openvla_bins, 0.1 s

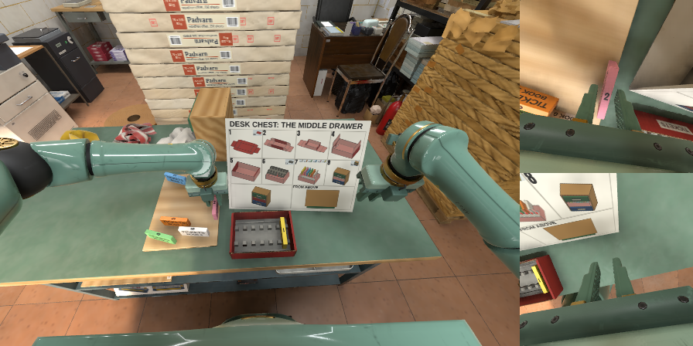R 279 61 500, -2 50 87, 100 0 2, 20. L -148 94 621, 0 64 77, 99 -8 7, 27. Base. Head -2 50. Camera 589, 0 -64 -77

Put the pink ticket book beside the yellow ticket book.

128 128 128 128 128 128 47 128 128 128 128 128 128 62 128 128 128 128 128
